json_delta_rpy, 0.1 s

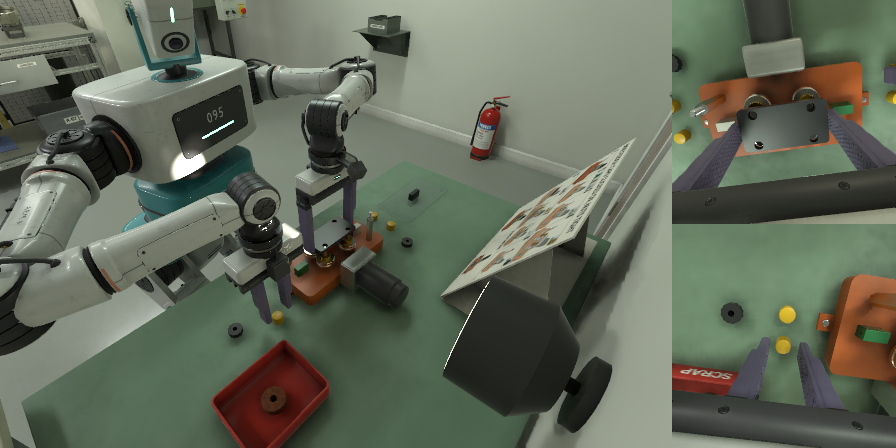R 406 -206 38, 0 0 -100, 29 96 0, 38. L 424 -14 87, 0 0 -100, -29 -96 0, 111. Base. Camera 692 -508 575, -35 69 -64, 89 45 -1

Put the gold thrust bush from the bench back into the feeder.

{"left": {"position": {"x": 0.5, "y": 0.1, "z": -0.7}, "grip": 0.79}}
